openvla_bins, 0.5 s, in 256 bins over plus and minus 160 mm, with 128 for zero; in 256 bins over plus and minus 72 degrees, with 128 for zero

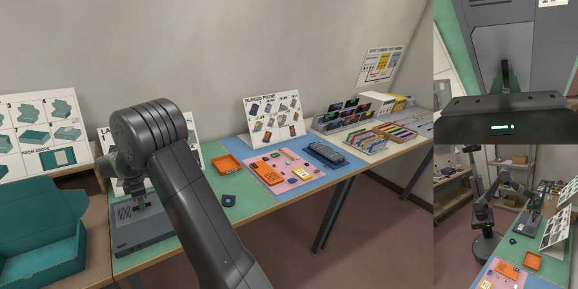R -287 228 793, 0 85 52, 44 47 -76, 13. Base. Camera 659, 0 -85 -52

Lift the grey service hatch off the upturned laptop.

127 109 116 128 128 128 0 128 128 128
